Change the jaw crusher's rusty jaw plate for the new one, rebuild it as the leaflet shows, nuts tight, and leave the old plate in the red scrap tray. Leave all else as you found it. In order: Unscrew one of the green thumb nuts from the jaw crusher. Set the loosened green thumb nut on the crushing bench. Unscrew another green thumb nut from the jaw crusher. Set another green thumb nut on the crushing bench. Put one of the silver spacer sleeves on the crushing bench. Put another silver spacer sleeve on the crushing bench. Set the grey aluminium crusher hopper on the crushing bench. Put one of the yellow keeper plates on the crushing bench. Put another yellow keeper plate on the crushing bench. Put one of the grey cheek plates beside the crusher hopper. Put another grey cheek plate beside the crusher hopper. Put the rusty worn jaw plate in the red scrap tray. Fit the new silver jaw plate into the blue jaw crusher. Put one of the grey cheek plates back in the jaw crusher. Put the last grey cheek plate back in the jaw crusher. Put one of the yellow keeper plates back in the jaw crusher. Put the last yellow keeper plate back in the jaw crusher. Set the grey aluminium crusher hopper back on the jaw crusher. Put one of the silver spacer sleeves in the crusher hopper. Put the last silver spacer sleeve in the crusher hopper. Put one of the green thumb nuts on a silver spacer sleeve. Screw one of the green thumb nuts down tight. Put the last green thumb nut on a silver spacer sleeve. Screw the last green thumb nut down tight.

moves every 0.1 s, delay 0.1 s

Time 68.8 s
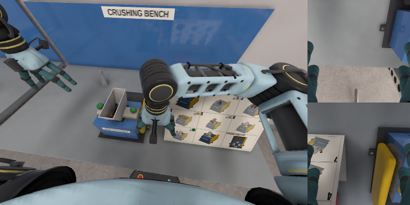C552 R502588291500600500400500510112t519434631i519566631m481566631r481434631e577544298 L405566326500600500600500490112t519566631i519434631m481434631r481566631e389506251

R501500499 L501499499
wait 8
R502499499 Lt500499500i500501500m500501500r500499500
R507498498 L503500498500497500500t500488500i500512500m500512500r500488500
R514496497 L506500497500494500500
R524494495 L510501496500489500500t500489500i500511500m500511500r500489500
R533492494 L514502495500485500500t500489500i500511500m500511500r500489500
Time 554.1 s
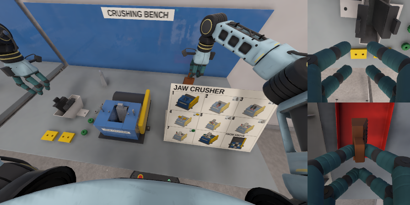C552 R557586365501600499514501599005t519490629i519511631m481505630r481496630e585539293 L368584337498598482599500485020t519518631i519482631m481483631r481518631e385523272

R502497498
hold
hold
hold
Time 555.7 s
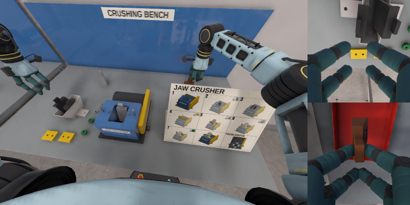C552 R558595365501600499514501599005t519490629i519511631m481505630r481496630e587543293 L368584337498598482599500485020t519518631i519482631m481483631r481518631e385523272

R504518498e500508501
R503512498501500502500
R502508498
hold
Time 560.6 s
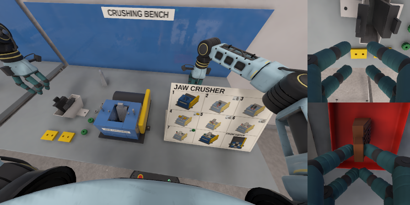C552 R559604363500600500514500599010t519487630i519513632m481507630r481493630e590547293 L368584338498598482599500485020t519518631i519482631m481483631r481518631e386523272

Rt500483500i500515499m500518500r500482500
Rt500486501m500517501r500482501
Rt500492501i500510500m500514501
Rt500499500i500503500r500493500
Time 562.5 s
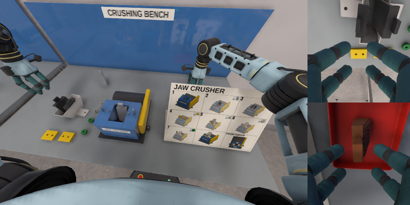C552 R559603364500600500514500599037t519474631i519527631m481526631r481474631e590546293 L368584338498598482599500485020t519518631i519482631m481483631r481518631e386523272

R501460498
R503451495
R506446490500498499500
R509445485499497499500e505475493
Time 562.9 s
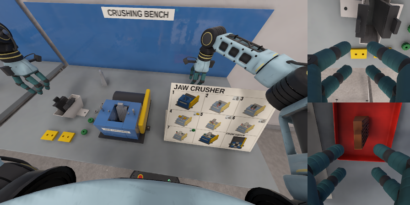C552 R559590363500600500514500599037t519474631i519526631m481526631r481474631e590541292 L368584338498598482599500485020t519518631i519482631m481483631r481518631e386523272

R510445480499495499500
R511446478499495500500
R511447476499494500500
R514450473499494500500
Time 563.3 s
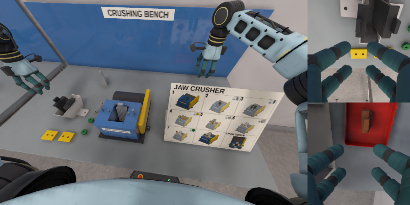C552 R562572357500600500508500600037t519474631i519526631m481526631r481474631e594533288 L368584338498598482599500485020t519518631i519482631m481483631r481518631e386523272

R516453468500493500500e517481482
R519462460500491500500e525480474
R522471453500489500500e530481467
R524484448499488500500e534488462
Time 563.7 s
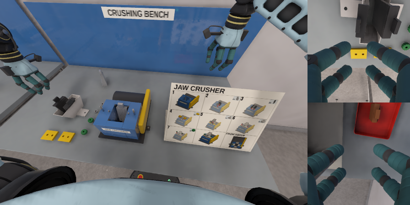C552 R567557347501600501499499600037t519474631i519526631m481526631r481474631e602526280 L368584338498598482599499485020t519518631i519482631m481483631r481518631e386523272

R525493445498487500500
R524500445498488500500
R523502445498488500500
R524504445498488500500
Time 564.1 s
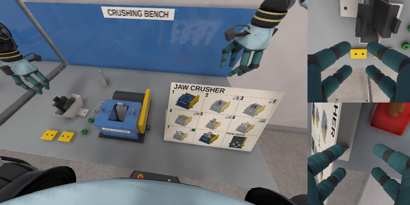C552 R574554329501600501485499599037t519474631i519526631m481526631r481474631e614527266 L368583338498598482599499485020t519518631i519482631m481483631r481518631e386522273

R525504444498488500500
R525503443499488500500e525516455
R524503443499488500500
R522501447499489500500
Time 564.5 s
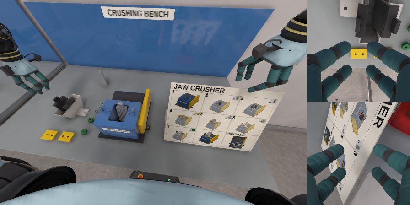C552 R582555311501600502472499596037t519474631i519526631m481526631r481474631e623533251 L368584338498598482599499485020t519518631i519482631m481483631r481518631e386522273

R520500454498490500500e512510460
R516500465498492500500e507503467
R511500475498494500500
R506501486
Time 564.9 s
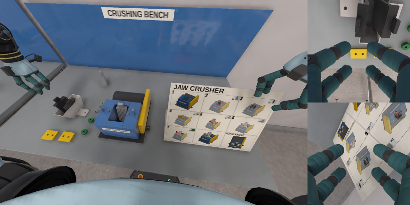C552 R588556297501600501461499592037t519474631i519526631m481526631r481474631e626536239 L368584338498598482599500485020t519518631i519482631m481483631r481518631e386523273

hold
hold
R500500498
hold
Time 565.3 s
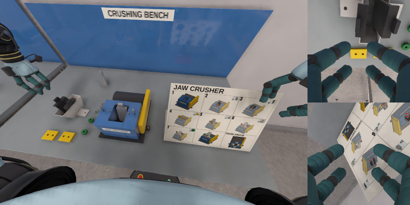C552 R589556294501600500459500591037t519474631i519526631m481526631r481474631e626537238 L368584338498598482599500485020t519518631i519482631m481483631r481518631e386523273

hold
hold
L505499504502499500500t500506500i500494500m500493500r500506500
L510499510505497500500
L517499520509495500500
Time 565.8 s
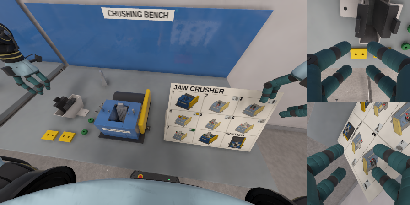C552 R589556294501600500459500591037t519474631i519526631m481526631r481474631e627537238 L369584339498599483599500486025t519520631i519480631m481480631r481520631e386523273

L523499529513492500500
L529499535516491500500
L533499538517490500500
L535498540518489500500
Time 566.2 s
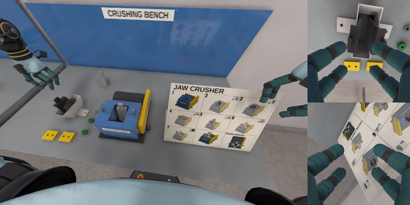C552 R589556294501600500459501591037t519474631i519526631m481526631r481474631e626537238 L376584349498600497600502494031t519524631i519476631m481476631r481524631e388521275

L536498542519489499500
L534501542519489499500
L532503543520489500500
L531507543520490501500
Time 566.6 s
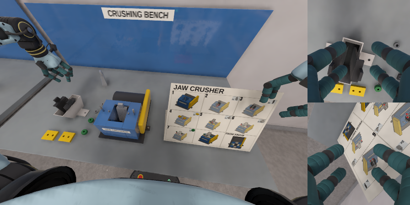C552 R589556294501600500459500591037t519474631i519526631m481526631r481474631e626537238 L388584363498599517600501508032t519524631i519476631m481476631r481524631e391519279

L531510544520490502500
L529514544519490503500
L528516544519490504500
L528517544519490505500e526502527
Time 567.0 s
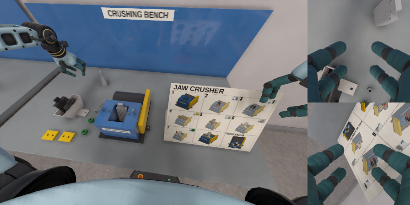C552 R589556294501600500459500591037t519474631i519526631m481526631r481474631e626537238 L397588379491593536598501520032t519524631i519476631m481476631r481524631e398518286

L528518543520490504500e526508527
Re499497498 L527517539518492504500e522513526
L523515534516493503500e519516523
L518511526513495502500
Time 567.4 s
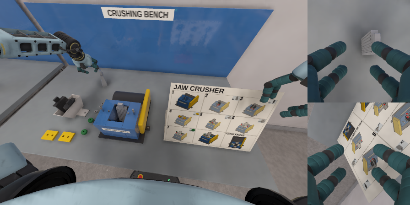C552 R589556294501600500459501591037t519474631i519526631m481526631r481474631e626536237 L406594393482583552595501531032t519524631i519476631m481476631r481524631e405521294

L512508518510496502500e512512514
L507504510
L503502505
hold
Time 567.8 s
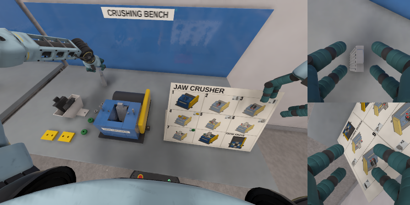C552 R589556294501600500459500591037t519474631i519526631m481526631r481474631e626536237 L410596399478578559594500535032t519524631i519476631m481476631r481524631e408523297

hold
hold
hold
L499501500
L499502501e498507502
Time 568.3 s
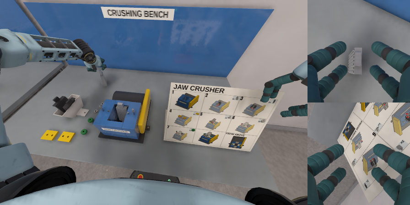C552 R589556294501600500459500591037t519474631i519526631m481526631r481474631e626536237 L410596400478577560594500535032t519524631i519476631m481476631r481524631e408524298

L498503503
L497504504e498512504
L496505506
L496507506
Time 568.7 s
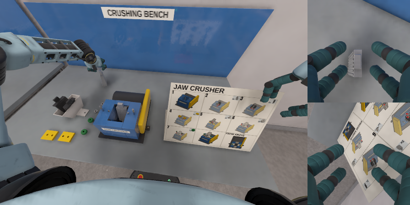C552 R589556294501600500459500591037t519474631i519526631m481526631r481474631e626536237 L410598402478577560594500535032t519524631i519476631m481476631r481524631e408527299

L497508506
L498509505
L498509504
L498508502
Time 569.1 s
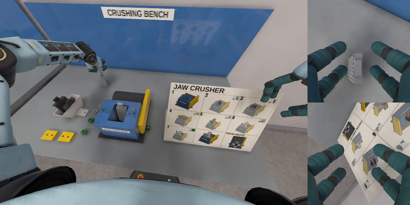C552 R589556294501600500459500591037t519474631i519526631m481526631r481474631e626536237 L409601404478577560594500535032t519524631i519476631m481476631r481524631e409530300

L498506501
L498504500
L499502500
hold
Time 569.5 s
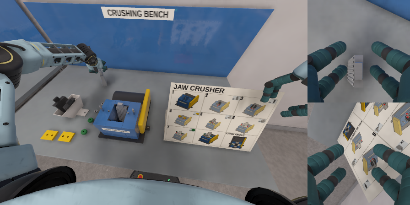C552 R589556294501600500459500591037t519474631i519526631m481526631r481474631e626536237 L408603404478577560594500535032t519524631i519476631m481476631r481524631e410531301

hold
hold
Lt500495500i500505500m500504500r500495500
hold
Li500505500
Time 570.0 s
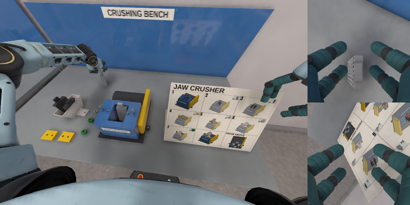C552 R589556294501600500459500591037t519474631i519526631m481526631r481474631e626536237 L408603405478577560594500535025t519520631i519479631m481478631r481521631e410531301

Lt500495500i500505500m500504500r500495500
Lt500495500i500505500m500504500r500495500
Li500505500
Lt500495500i500505500m500504500r500495500
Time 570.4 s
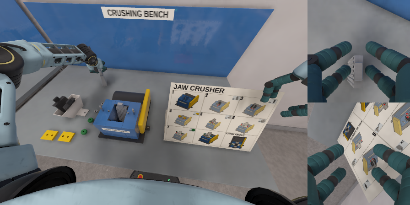C552 R589556294501600500459500591037t519474631i519526631m481526631r481474631e626536237 L408603405478577560594500535014t519515631i519485631m481482631r481516631e410531301

Lt500495500i500505500m500504500r500495500
Lt500495500i500505500r500495500
Lt500495500i500505500m500504500r500495500
Lt500495500i500505500m500504500r500501500
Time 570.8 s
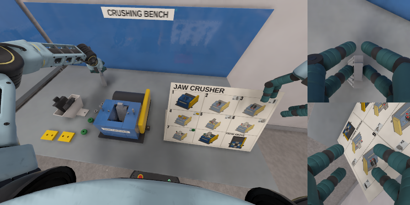C552 R589556294501600500459500591037t519474631i519526631m481526631r481474631e626536237 L408603405478577560594500535003t519509631i519490631m481486631r481512631e410531301

Lt500495500i500505500m500499500
Lt500498499i500505498m500504499r500493498
Lt500488493i500519489m500520490r500477489
Lt500478485i500534474m500535477r500462475
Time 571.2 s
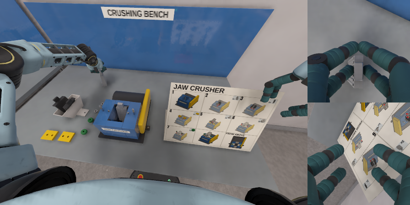C552 R589556294501600500459500591037t519474631i519526631m481526631r481474631e626536237 L408603405478577560594500535000t519506630i519494631m481487631r481511631e410531301

Lt500471478i500541462m500543464r500455461
L499499498
hold
Lt499474480
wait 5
L500494498
L500487498
L501477496
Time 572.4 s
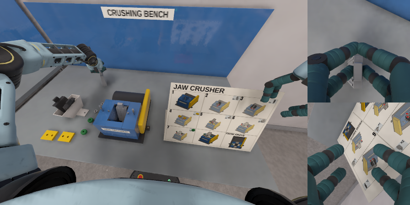C552 R589556294501600500459501591037t519474631i519526631m481526631r481474631e626536237 L408603404478577560594500535000t518504628i519495630m481488630r481509631e409531301

L503466494
L506461488500504500500
L508461484500508500500
L509463480500513500500
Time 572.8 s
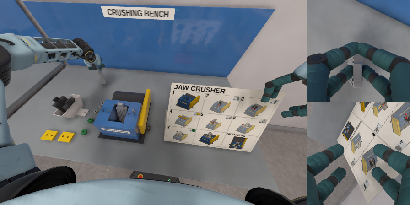C552 R589556294501600500459501591037t519474631i519526631m481526631r481474631e626536236 L409594402479577560594500533000t518504628i519495630m481488630r481509631e407525296

L510465477500516500500
L511467474500517500500
L512467472500518500500
L513466471499519500500
